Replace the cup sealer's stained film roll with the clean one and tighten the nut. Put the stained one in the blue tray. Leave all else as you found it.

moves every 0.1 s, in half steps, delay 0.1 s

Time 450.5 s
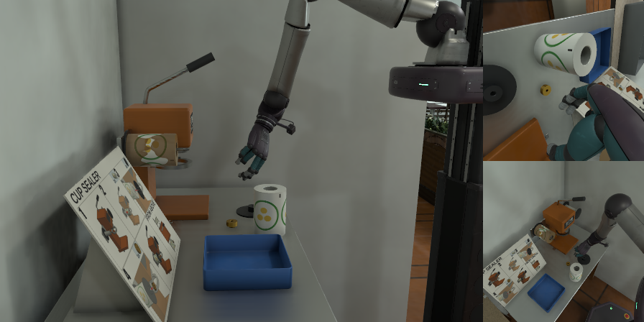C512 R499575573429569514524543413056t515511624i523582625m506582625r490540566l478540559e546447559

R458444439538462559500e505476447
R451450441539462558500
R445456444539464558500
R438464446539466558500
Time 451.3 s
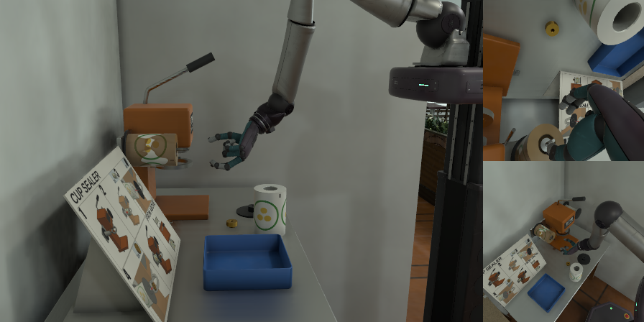C512 R479560555401510497511584447056t515511624i523582625m506582625r490540566l478540559e546446542

R451494485511492518500
R466498493505496510500
R481498497
hold
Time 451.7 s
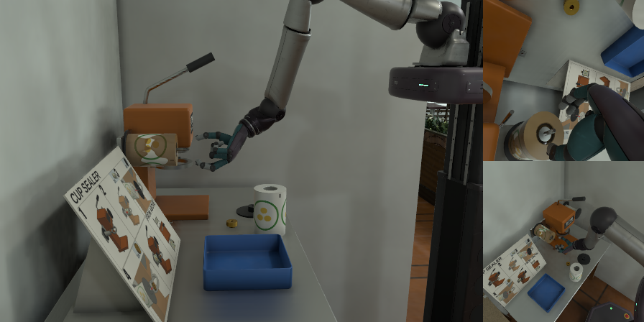C512 R471559552400500492504588453056t515511624i523582625m506582625r490540566l478540559e544451538

hold
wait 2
R501500501t500494501i500508499m500503500r500500501
Rt500479499i500524495m500516499r499502515l501498506
Rt500464492i499538488m499533493r497524541l499506529
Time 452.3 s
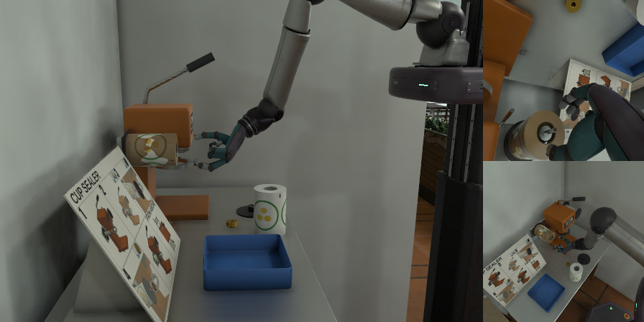C512 R470559552400500492504588453062t515508625i523587625m506584625r490540566l478539560e544452538

Rt498462484i498536484m498541486r496566545l494540545
Rt497472484i498525486m498529487r497585523l488577525
Rt498486488m499518489r500567499l492576498
Rt502495494r502526492l495548480
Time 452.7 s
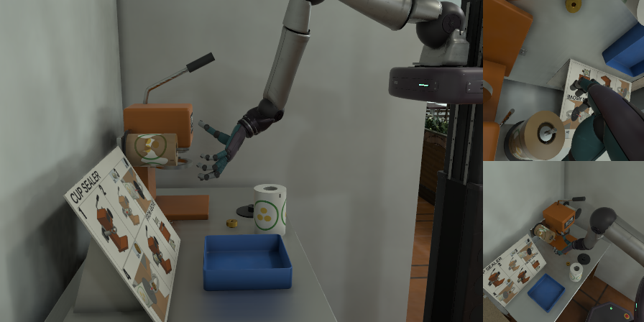C512 R470559552400500492504588453096t513467610i522627609m504625612r486612614l470594605e544452538

Rr501510494l502515488
R500498500t502504504i500493506m500494506r500496504l503496504
R487498499t500512510i500487510m500488510r500491508l503495505
R470496497t500511509i500487510m500487510r500489509l502495505
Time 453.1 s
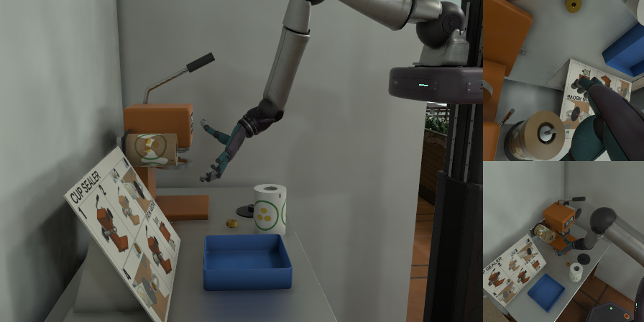C512 R470559552400500492504588453096t515466609i521626610m504627612r487626609l471619591e544452538

R447498495t500511507i500494504m500494504r500495504l501496504
R432498494t500505503m500499500r500497502
R426498495t500501500i500497501m500498500
R429496494t500494496i500498502m500497502
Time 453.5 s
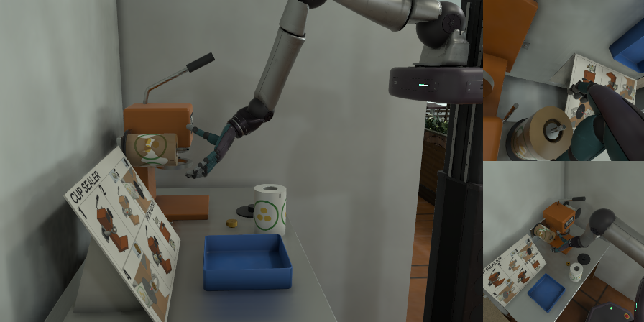C512 R462559551400500492504588453096t515478618i521617617m504619618r488617615l472613596e544454538

R442496495t500499499
R457496496t500504503i500501500m500501500
R474496498t500516506i500493502m500497500
Rt500500501i500499500m500499500
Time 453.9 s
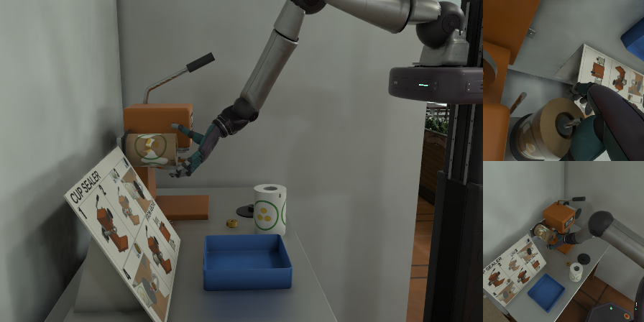C512 R452558550400500492504588453096t515478618i521616619m504616619r488616616l472613596e543457539

Rt500500499m500501500
Rt500507502i500496502m500498501
R503498500t500497499i500501500m500500501
Rt500496499
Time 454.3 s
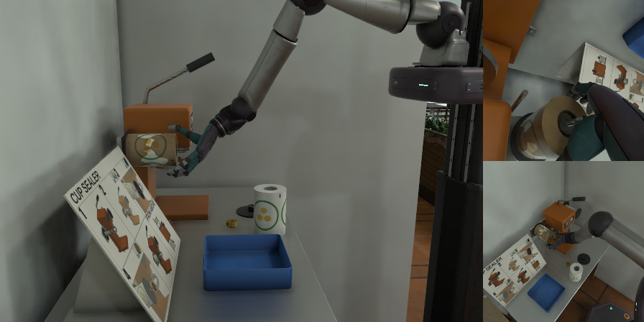C512 R451558550400500492504588453096t515485620i521611620m504615620r488616616l472613596e543458539

Rt500503503i500493504m500490505r500489506l500490507
Rt500511505i500490505m500488505
Rt500513505i500489505m500488504r500489504l500491506
Rt500512502i500490502m500490501r500489501l500491505
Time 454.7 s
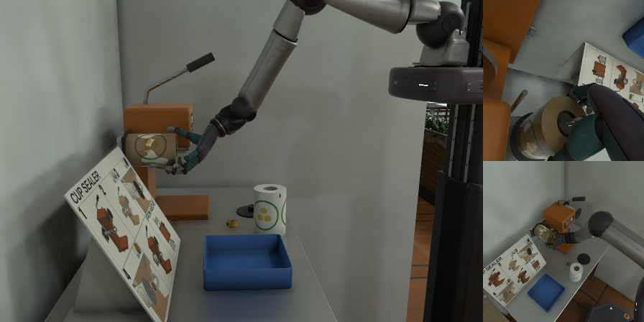C512 R451558550400500492504588453096t515488623i521605624m504605625r488607621l472604602e543457539

Rt500501500i500504499m500487500r500488500
Rt500494498m500488500r500488500
Ri500496501m500501500r500495500l500496502
Rt501519503i499479504m500495501
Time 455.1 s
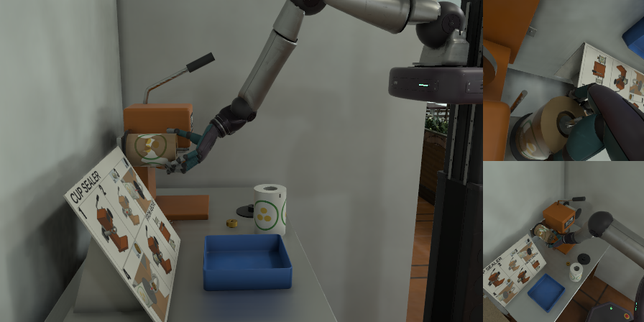C512 R451558549400500492504588453096t515489623i521608623m504596625r488592621l472597606e543457539

Rt502547501i499467503m500488500
Rt503565492i499462500m500481499
Rt503559491i499463499m500481498
Rt504564491i499458495m500474496r500494500l501494502
Rt504563491
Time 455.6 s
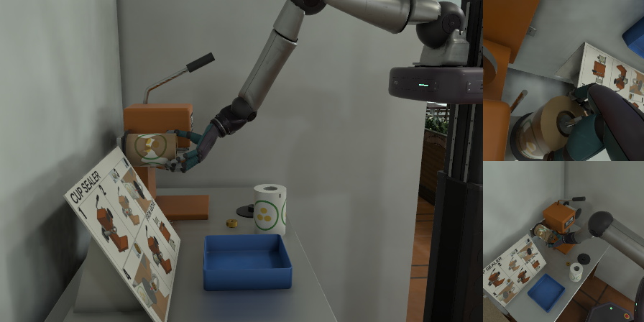C512 R451558550400500492504588453083t515499625i521597625m504596625r488593622l472594607e543457539

R510498501
R523498502t504565490m501474496r500492500
R544496505e503484500
R564496507e506476497
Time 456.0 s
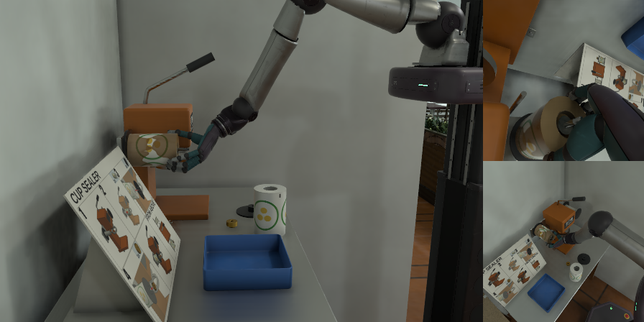C512 R453558550400500492504588453083t515497625i521595625m504595625r487588622l473589609e543457539

R584494509e507470498
R597494510e508468497
R609496511e508470497
R617496512e507476498
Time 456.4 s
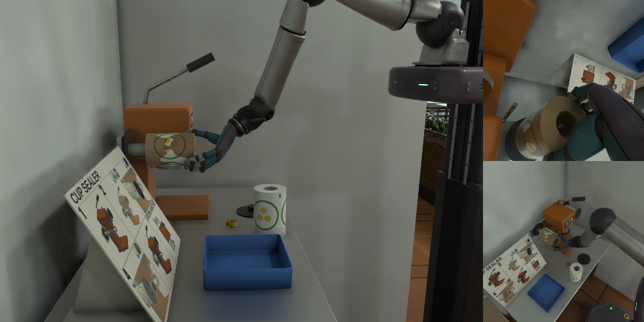C512 R466558551400501492504588453083t515498625i521595625m504595625r487588622l473589609e544452538

R619498512e506480500
R616496509500500500500
R609496505498500493500
R599496501495498485500
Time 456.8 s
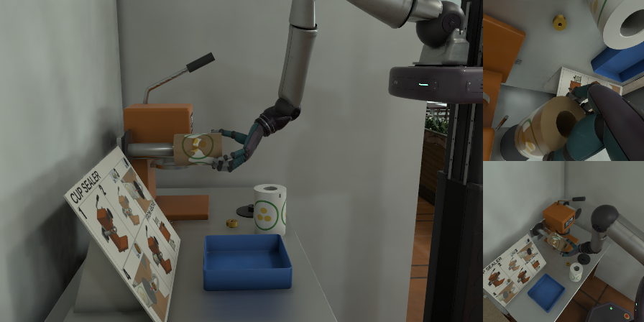C512 R485558553400502492505588453082t516498625i521596625m504595625r487588622l473589609e545449538

R585494491492496473500t501563490r501493500
R571498481487496464500
R555496469484496453500
R542496457481498447500
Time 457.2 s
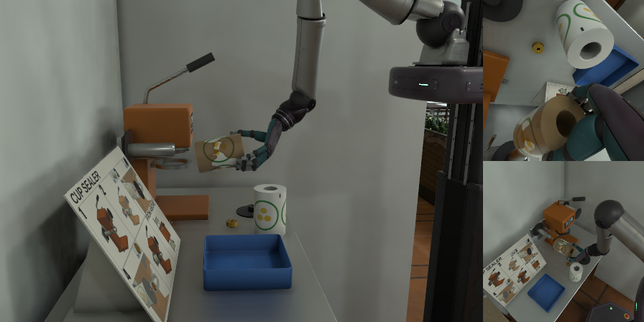C512 R499559551402518490520584449082t517498625i521596625m504595625r487587622l473589609e547443538

R530492444479500443500
R520488431479502443500
R512486422479506443500t500563490
R508484415482508443500
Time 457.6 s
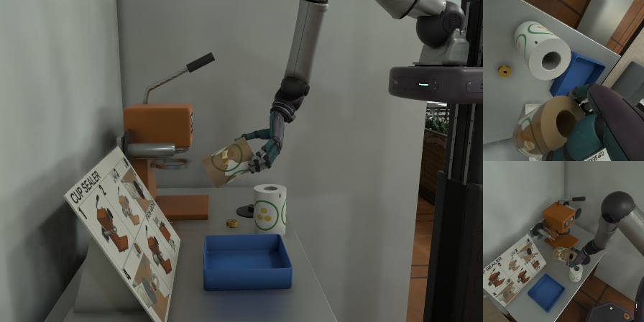C512 R505559542413547486545566440082t517498625i521596625m505595625r487587622l473589609e552433538

R503486405483512444500
R496486398483514444500
R488488389486516444500
R484490382489518444500t499563490r502493499
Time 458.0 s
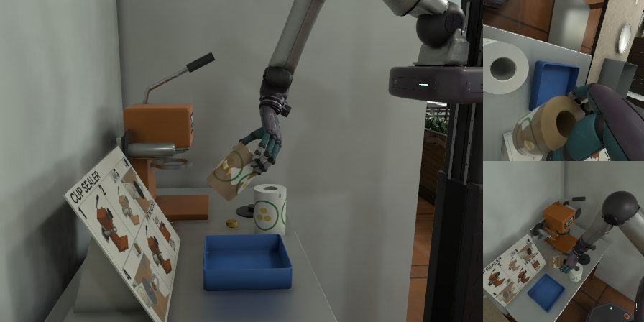C512 R505559526431571485559543432082t516498625i521596625m505595625r487587622l473589609e555429532

R484494379493522442500
R487496382496524442500
R488502389499524442500
R492508400503524440500
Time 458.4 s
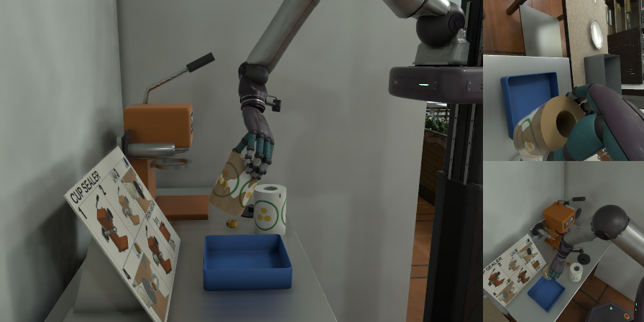C512 R504559507457589489561520423082t515498625i521595625m505595625r488587622l473589609e556433520

R495520414506522443500
R495528425509520446500
R498534441510516457500
R500536456510512466500
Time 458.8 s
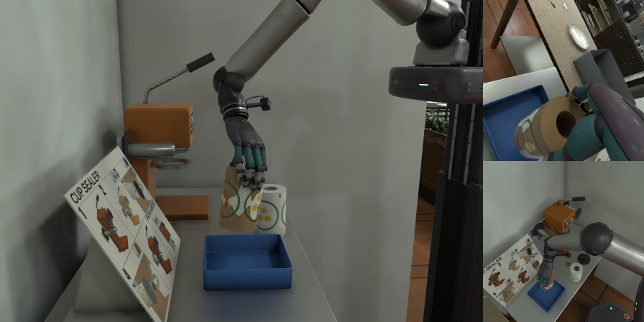C512 R503564493486599496555504417082t514498625i521595625m505595625r488588622l473589609e554446512

R504530472505508477500
R505524486502504486500
hold
R503504500
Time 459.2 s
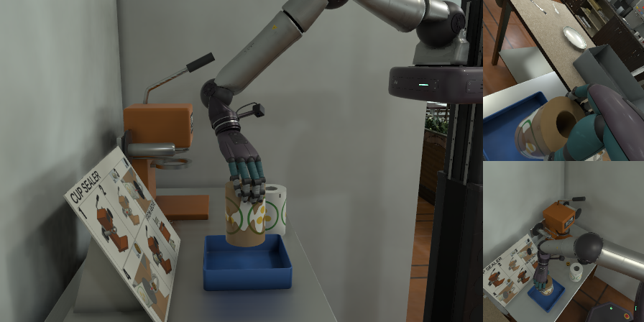C512 R504569488500600500552500415082t514498625i521595625m505595625r488588622l473589609e551457509

hold
hold
Rt503563491m499474496
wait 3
R500490503
hold
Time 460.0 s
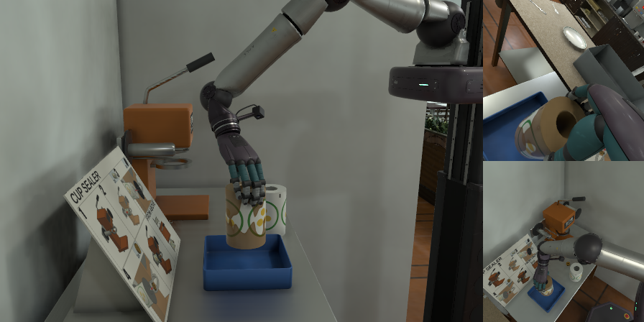C512 R504570488500600500552500415083t514497625i521595625m504595625r487588622l473589609e551458509

R502490504
hold
R502494504
Rt504563491
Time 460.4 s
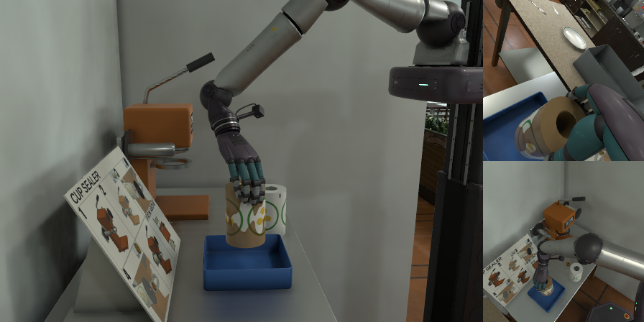C512 R504569488500600500552500415083t514497625i521595625m504595625r487588622l473589609e551458509

hold
R501500501
R503512500
R501530499501500501500
R501554496
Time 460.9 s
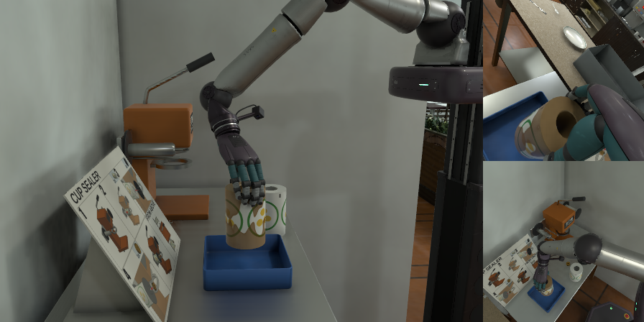C512 R504571488500600500552500415082t514497625i521595625m504595625r487587622l473589609e551459509

R501570496
R504570496
R503556497
R501536499
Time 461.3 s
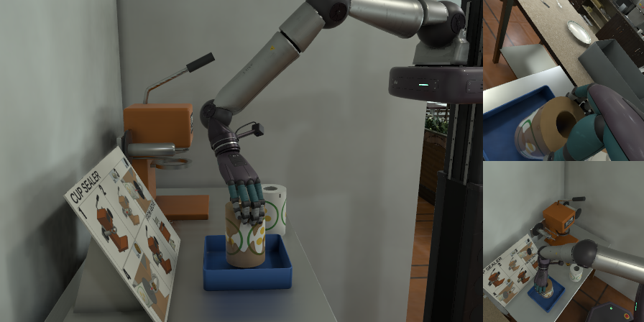C512 R504582487500600501552501415082t514497625i521595625m504595625r487587622l473589609e549467509

R501520501
hold
Rt504562491i499459495
R500496503
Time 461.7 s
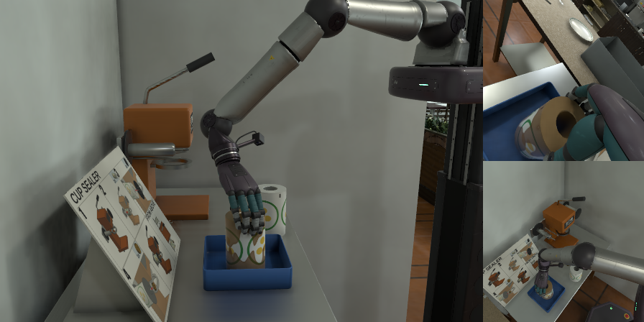C512 R504586486500600500552501415082t514497625i521595625m504595625r487587622l473589609e549472510

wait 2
R502494504t503556494i500463497m500477497r501493500
Rt501526502i500483501m500489500r500497500
R502492504t500499500i500501500m500501500r500501500
R502492504t499498500i499502500m500503500r500503500l500503499
Rt499497500i500504500m500504500r500505500l500505498
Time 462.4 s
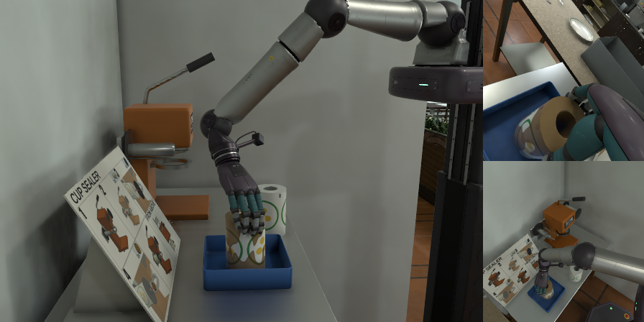C512 R504586487500600500552501415085t516496625i521596625m504596626r487588622l473589609e549473510

R503494506t500491497i500513497m500514498r500517499l499516493
R502492504t498481490i500520492m500519494r501521496l499522488
R502484504t500483492i500514494m500515495r500521495
R502468504t500492496
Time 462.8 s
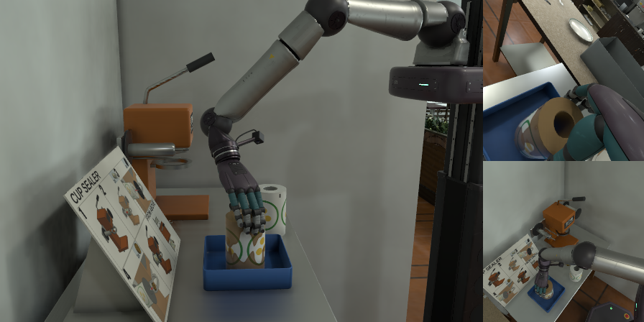C512 R504585487499600500552501415096t515486622i521609622m504609624r487603621l472604603e549472510

R505450507501498501500t504500500m500501499r500506498
R506432517501490501500i500499500
R511420529501482501500
R518424557501472501500
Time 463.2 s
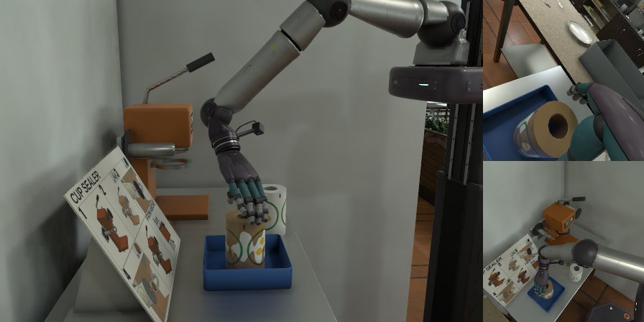C512 R504579488499600501553501415096t517478618i521615619m504615620r487615617l472612597e550466509

R526432584501464501500e504442517
R536450615503460500500t497500500e498450528
R543468637503462500500
R548484655503468500500
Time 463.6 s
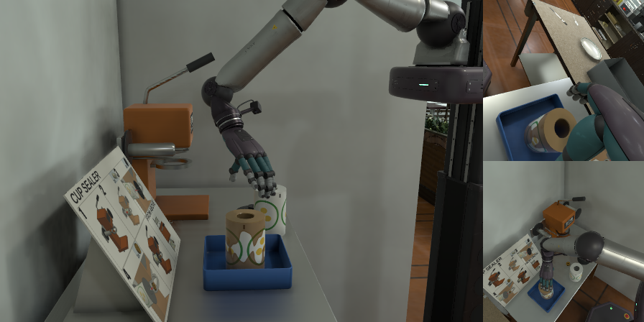C512 R507568499497600501568503426096t517478618i521615619m504615620r488616617l472612597e551455511

R549496662501476499500
R549508659
R547518652500496497500
R545524631498504496500
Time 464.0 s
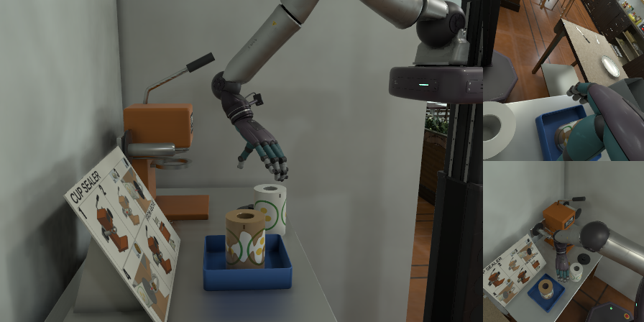C512 R515566524497600502578503438096t515479618i521615619m504615620r488616617l472612597e549451518

R541524606498508496500
R530522574497510497500
R518520546497510497500
R510514525
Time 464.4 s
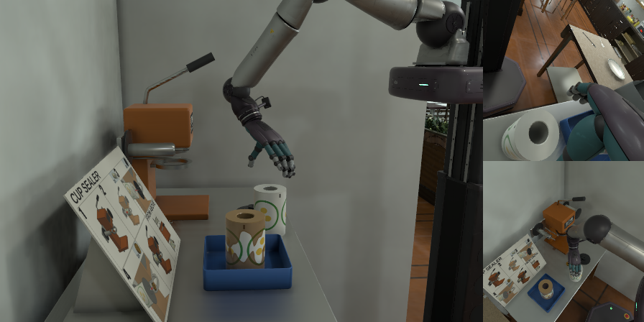C512 R521570543499600500576501435096t515479618i521615619m504615620r488616617l472612597e546452527

hold
hold
hold
hold
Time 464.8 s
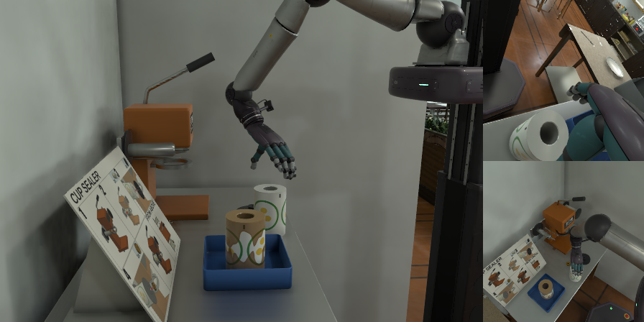C512 R522572546500600500574500433096t515479618i521615619m504615620r488616617l472612597e545454529

hold
R500500500
R501502499
hold
R503502500
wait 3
